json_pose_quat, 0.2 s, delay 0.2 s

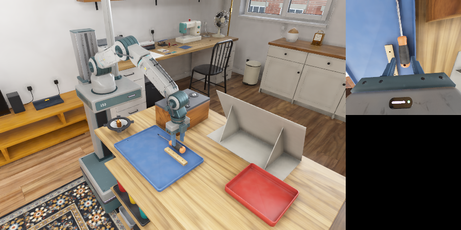R 708 84 62, 0 1 -100, 0 100 1, 42. Base. Camera 1314 -453 718, -65 54 -53, 64 77 0
{"arm": {"position": [0.708, 0.084, 0.062], "rotation": [0.000, -0.001, -1.000, -0.003], "gripper": 0.042}, "base": [0.000, 0.000, 0.000]}

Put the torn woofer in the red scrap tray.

{"arm": {"position": [0.656, 0.060, 0.134], "rotation": [-0.028, 0.105, -0.994, -0.004]}}
